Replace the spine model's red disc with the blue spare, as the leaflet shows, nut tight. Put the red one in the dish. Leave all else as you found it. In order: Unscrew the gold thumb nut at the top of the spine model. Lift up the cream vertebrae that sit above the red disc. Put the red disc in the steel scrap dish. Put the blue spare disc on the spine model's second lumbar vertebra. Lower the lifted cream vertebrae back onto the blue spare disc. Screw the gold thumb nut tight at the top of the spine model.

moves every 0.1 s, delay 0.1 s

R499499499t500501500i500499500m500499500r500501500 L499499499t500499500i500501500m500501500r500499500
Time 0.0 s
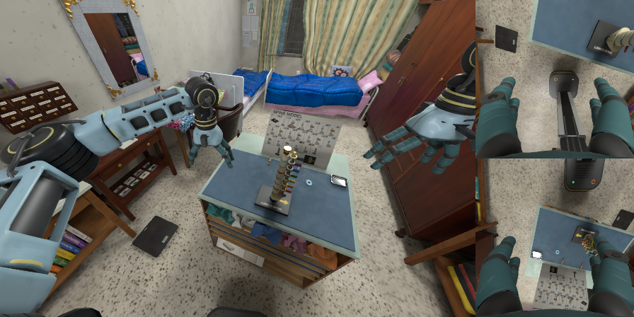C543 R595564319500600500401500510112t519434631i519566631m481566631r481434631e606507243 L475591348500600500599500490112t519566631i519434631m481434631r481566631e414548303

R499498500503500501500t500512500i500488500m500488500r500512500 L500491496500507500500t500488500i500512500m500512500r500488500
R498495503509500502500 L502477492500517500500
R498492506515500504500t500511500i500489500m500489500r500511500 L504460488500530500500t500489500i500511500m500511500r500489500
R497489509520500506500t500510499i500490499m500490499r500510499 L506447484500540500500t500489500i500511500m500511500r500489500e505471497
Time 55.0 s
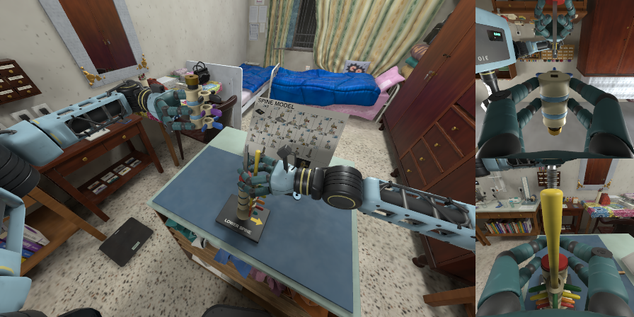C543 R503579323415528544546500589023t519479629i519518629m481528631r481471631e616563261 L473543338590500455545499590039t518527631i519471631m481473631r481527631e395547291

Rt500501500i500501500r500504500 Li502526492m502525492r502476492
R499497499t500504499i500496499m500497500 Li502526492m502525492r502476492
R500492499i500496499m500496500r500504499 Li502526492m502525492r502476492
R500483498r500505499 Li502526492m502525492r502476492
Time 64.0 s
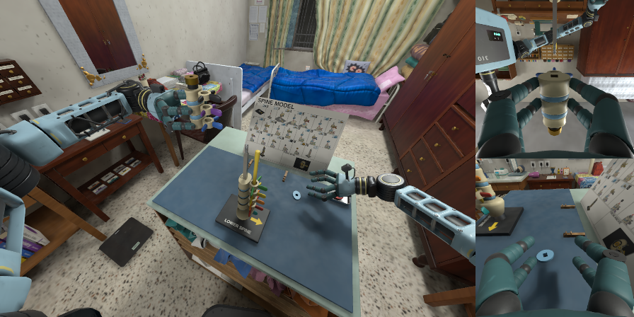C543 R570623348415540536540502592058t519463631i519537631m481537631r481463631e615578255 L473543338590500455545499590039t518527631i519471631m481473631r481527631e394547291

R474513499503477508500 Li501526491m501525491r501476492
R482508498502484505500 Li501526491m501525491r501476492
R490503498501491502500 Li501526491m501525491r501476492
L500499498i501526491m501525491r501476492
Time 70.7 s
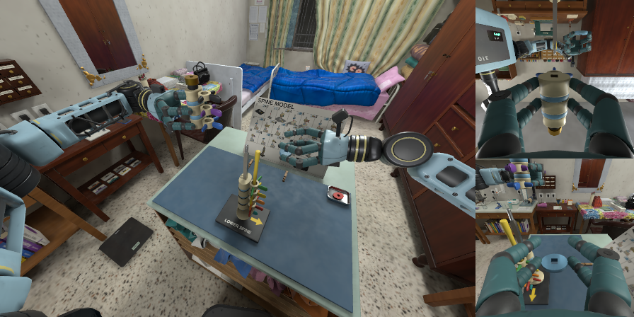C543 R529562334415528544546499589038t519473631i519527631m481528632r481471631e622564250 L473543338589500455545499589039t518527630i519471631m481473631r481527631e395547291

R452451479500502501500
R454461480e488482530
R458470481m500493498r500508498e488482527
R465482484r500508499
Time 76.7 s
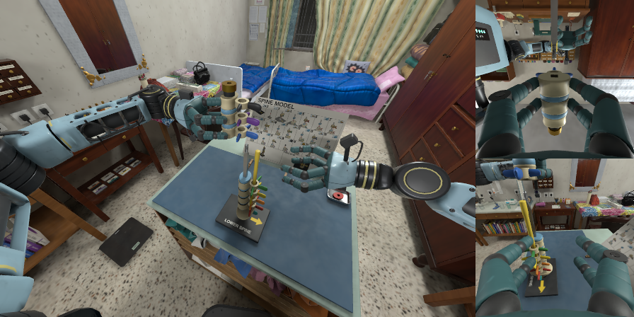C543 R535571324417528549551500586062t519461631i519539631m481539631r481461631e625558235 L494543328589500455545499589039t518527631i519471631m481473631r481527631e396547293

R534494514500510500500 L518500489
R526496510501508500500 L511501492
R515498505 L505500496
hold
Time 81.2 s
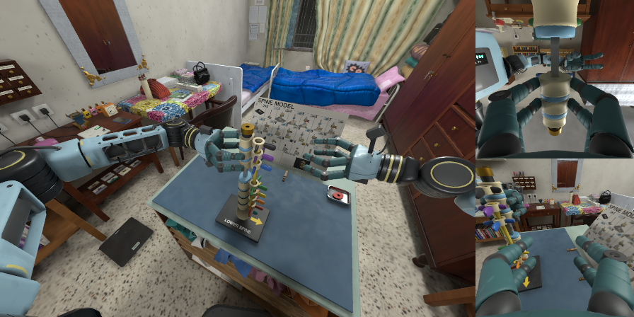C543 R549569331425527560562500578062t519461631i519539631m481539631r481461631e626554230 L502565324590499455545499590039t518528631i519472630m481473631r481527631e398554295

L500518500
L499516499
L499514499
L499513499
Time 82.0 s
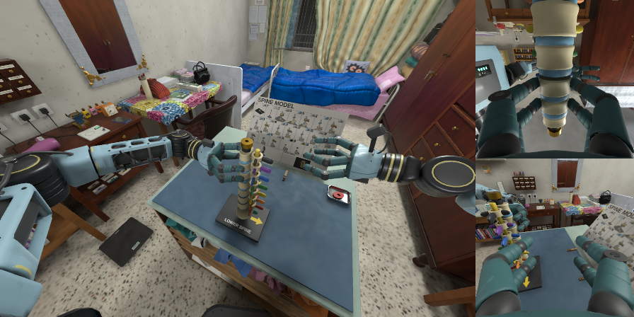C543 R549568331425527560562500578062t519461631i519539631m481539631r481461631e626554230 L502574324590499455545500590039t518528631i519472630m481473631r481527631e399557296

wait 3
Lt500485496i501524492m501524491r501478493
Lt500493498i500512497m500512497r500489497
Lt500501500i500499500m500499500r500501500
Lt500502500i500498500m500497500r500502500
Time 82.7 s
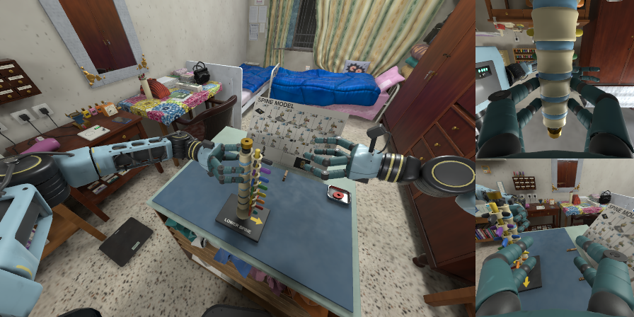C543 R549568331425527560562500578062t519461631i519539631m481539631r481461631e626554230 L502575324590500455545500590041t518529631i519471631m481472631r481528631e399558296

Lt500504500i500496500m500496500r500504500
Lt500511500i500489500m500488500r500512500
Lt500513500i500486500m500488500r500513500
Lt500509500i500491500r500510500
Li500496500m500496500
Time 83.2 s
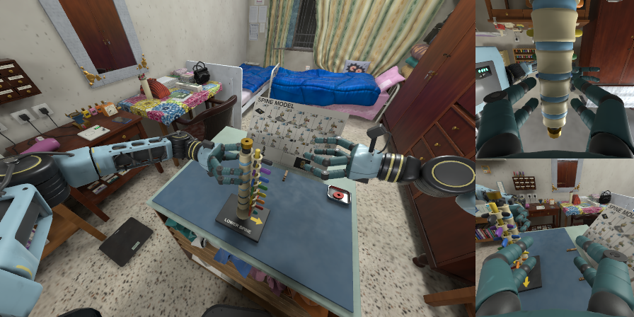C543 R549568331425527560562500578062t519461631i519539631m481539631r481461631e626554230 L502575324590500455545499590059t518538631i519463631m481463631r481537631e399558296

Lt501500500r500501500
hold
L497498500500500501500
L493495502501500502500
L490488504503500507500
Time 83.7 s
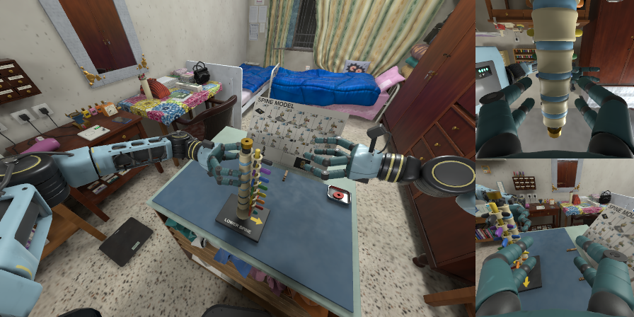C543 R549568331425527560562500578062t519461631i519539631m481539631r481461631e626554230 L501575324590500455545500590067t519541631i519459631m481459631r481541631e399558296

L488481504507500513500
L490473503511500522500
R500499499 L494467501515500529500
L499463499517500534500
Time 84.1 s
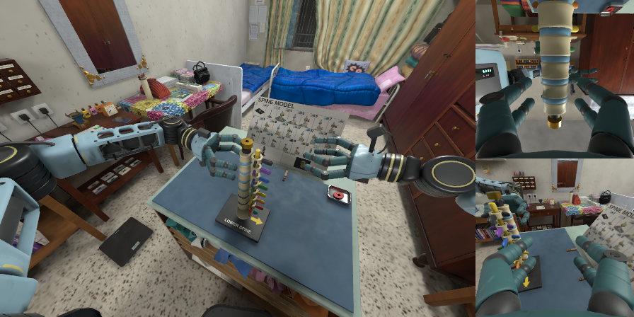C543 R549568331425527560562500578062t519461631i519539631m481539631r481461631e626554230 L498569326588518456545500589067t519541631i519459631m481459631r481541631e398551294

L504461497519500537500e518436498
L507462495519499538500
L509464494519498539500t500499500i500502500m500501500r500498500
L511468494517493540500t500489500i500511500m500511500r500489500
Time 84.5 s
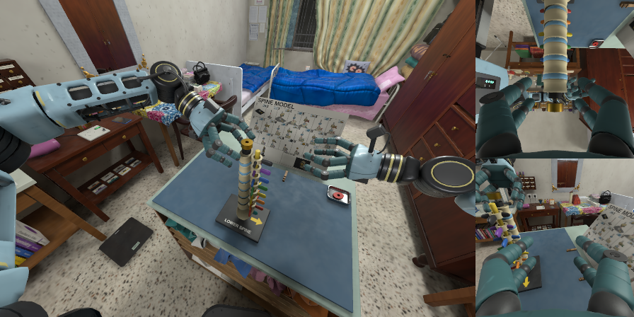C543 R549569331425527560562500578062t519461631i519539631m481539631r481461631e626554230 L499558325571560464544500590067t519541631i519459631m481459631r481541631e401532293

L514473494515487541500t500495500i500508500m500508500r500492500
L516480494513479541500t500496500i500505500m500505500r500495500
L518487494511473540500t500495500i500505500m500505500r500496500e563446479
L517495495509468537500t500493499i500508499m500508499r500492499
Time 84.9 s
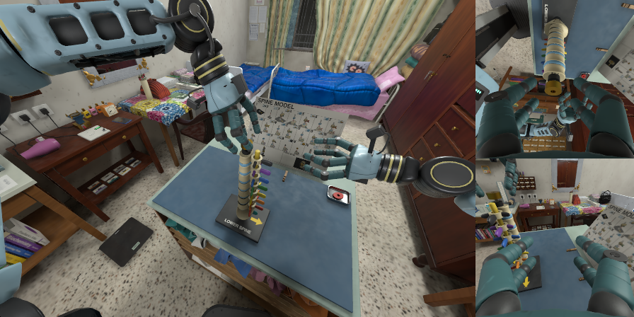C543 R549569331425527560562500578062t519461631i519539631m481539631r481461631e626554230 L502551324539591485529503596053t519535631i519466631m481466631r481534631e416512290

L515502497506466532500t500487497i500518496m500518496r500482496
L511507499504468525500t500497499i500505499m500505499r500495499
L507509500501473517500t500502501i500497501m500497501r500503501
L503508500501481510500
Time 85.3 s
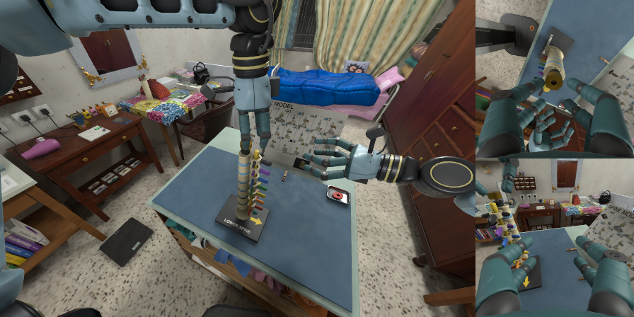C543 R549569331425527560562500578062t519461631i519539631m481539631r481461631e625554230 L506552324506600500491501600032t519526630i519477629m481478629r481523629e436500284

hold
hold
hold
hold
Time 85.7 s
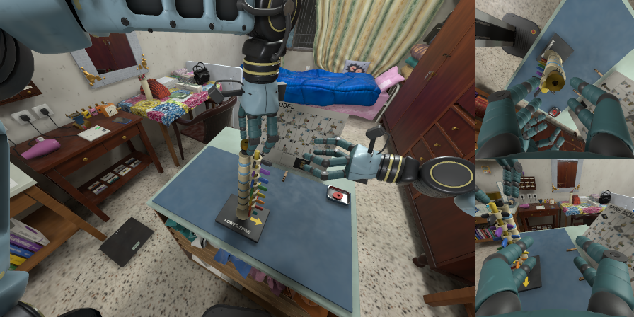C543 R549569331425527560562500578062t519461631i519539631m481539631r481461631e626554230 L507553324500600500478500598043t519530631i519470631m481471631r481529631e442499283

hold
Lt500492500i500507500m500507500r500493500
Lt500488500i500512500m500512500r500488500
Lt500488500i500512500m500512500r500488500
Lt500498499i500502499m500503499r500497499
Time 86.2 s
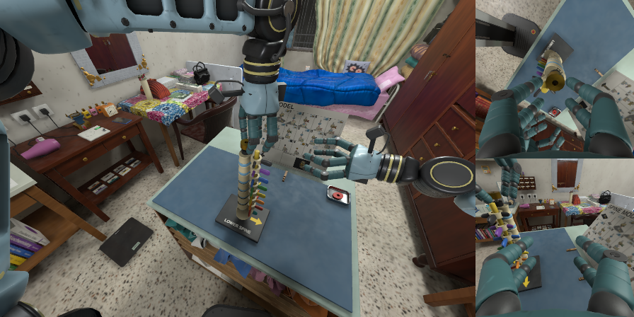C543 R549569331425527560562500578062t519461631i519539631m481539631r481461631e626554230 L507553324500600500478500598028t519522631i519477631m481477631r481523631e442499283

Lt500488495i500518493m500518493r500482493
Lt500473486i500537478m500537478r500463478
Lt500463476i500549459m500548459r500452459
Lt499463476i500549458m500537466r500463466
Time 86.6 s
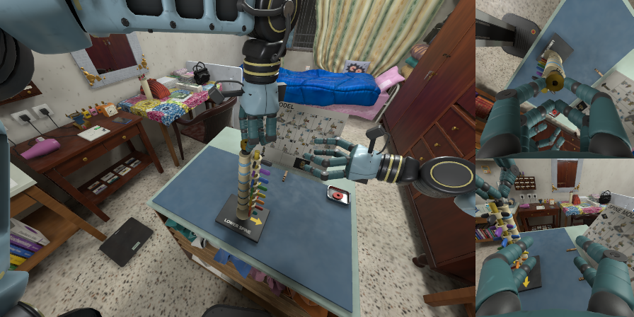C543 R549569331425527560562500578062t519461631i519539631m481539631r481461631e626554230 L507553324500600500479500598019t519518630i519482630m481495625r481505625e442499283

L499499498500505500500r500465468
L499499494500525500500t499464478i500549459m500534469r500466470
L499499491500548500500t500465478
L497499488500565500500e489509511
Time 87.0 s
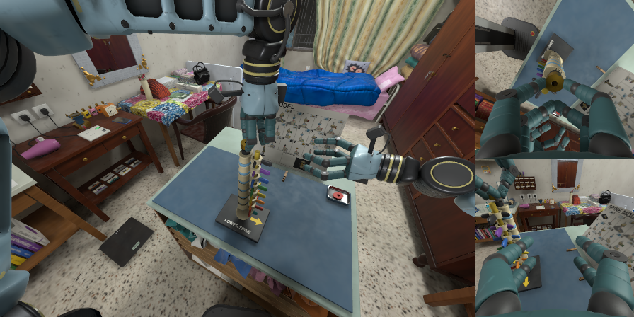C543 R549569331425527560562500578062t519461631i519539631m481539631r481461631e626554230 L507554324500600500492500600018t518517629i519482630m481495625r481505625e442500283

L495499488500572500500i500548461m500534471r500467471e487510511
L493499489500573500500e486511511
L491499490500573500500e485513513
L489499492500573500500t501466479e485514513
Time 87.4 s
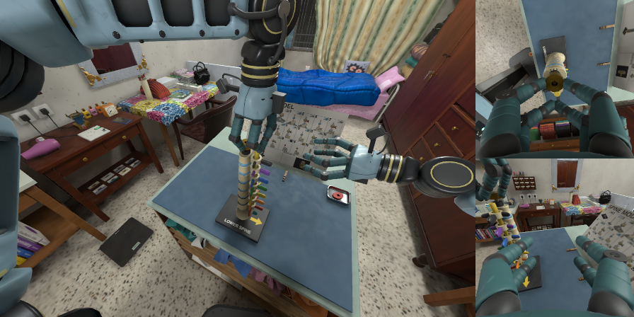C543 R549569331425527560562500578062t519461631i519539631m481539631r481461631e626554230 L506554320500600500567500574018t518517629i519482630m481495626r481505625e437503287

L488499494500573500500i500547462m500533471r500467472e485515513
L487499497500573499500e486516512
L487499500500574499500e487517512
L487499502500574499500t499467480i500547463m500532472r500468473e489517512
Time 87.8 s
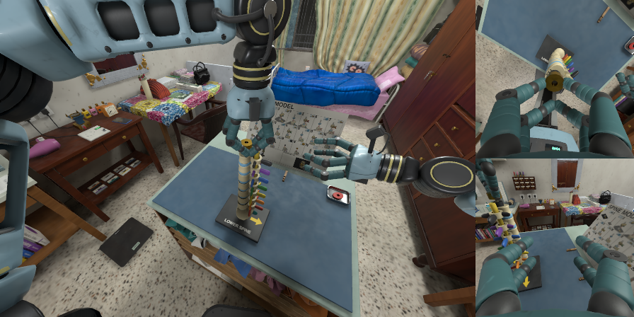C543 R549569331425527560562500578062t519461631i519539631m481539631r481461631e626554230 L503553319500600500600500499019t519517629i519482630m481496626r481505625e432507291

L488499505500574500500e491517512
L490499507500573500500e494517512
L492499508500573500500e496517512
L494499509500573499500t501467480e499517511
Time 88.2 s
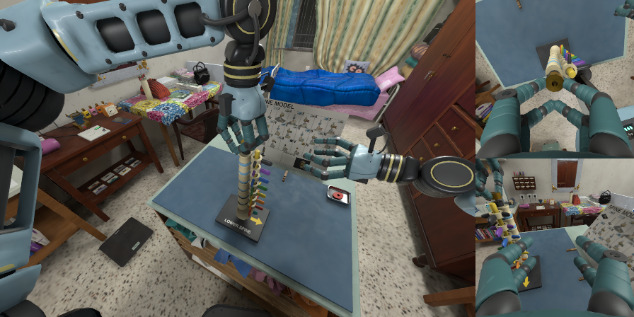C543 R549569331425527560562500578062t519461631i519539631m481539631r481461631e626554230 L499553320500600499566500425019t518517629i519482630m481496626r481505625e428513295

L496499510500573499500e501516511
L499499511500573499500e504515510
L501499511500574499500t500475488i499537478m500525482r500476483e507514510
L504499510501574500500t499492498i500512496m500508496r500492496e510513509
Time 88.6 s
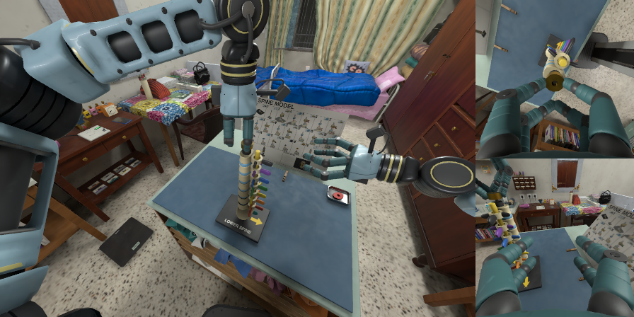C543 R549569331425527560562500578062t519461631i519539631m481539631r481461631e626554230 L498554324500600499488499401019t519517629i519482630m481496626r481505625e428518298

L506499509501568500500t499501500i500499500m500499500r500501500e511512508
L505499505500548500500t500503500i500497500m500497500r500503500e509508505
Lt500505500i500495500m500494501r500506501
Lt500511500i500488500m500483503r500517503
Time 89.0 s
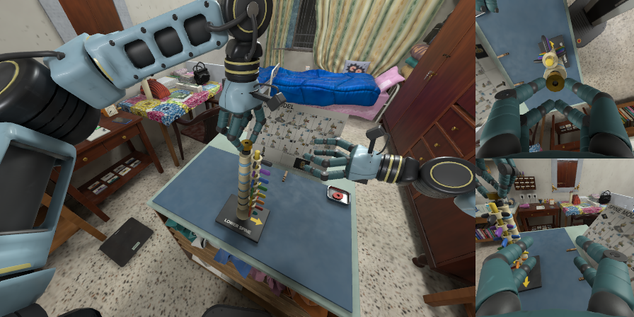C543 R549569331425527560562500578062t519461631i519539631m481539631r481461631e626554230 L500554327500600499426500433025t518521630i519480630m481493626r481508626e431522301

Lt500513501m500481504r500518504
L498500499t500507501i500493501m500483504r500517504
Lt500501500m500489502r500511502
Lt500498500
